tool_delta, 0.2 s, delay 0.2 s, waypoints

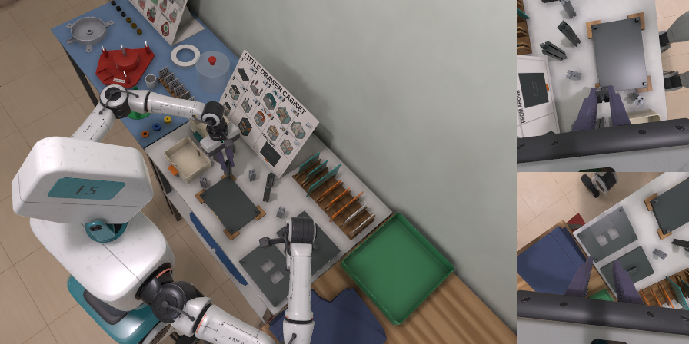R 148 1158 303, 0 100 0, 1 0 100, 40. L -49 1277 672, 16 97 -19, -78 0 -63, 21. Base. Camera 1402, 4 89 45, 100 -5 0

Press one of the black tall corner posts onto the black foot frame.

R500499500499500499500 L497500510500500500479 B500500500
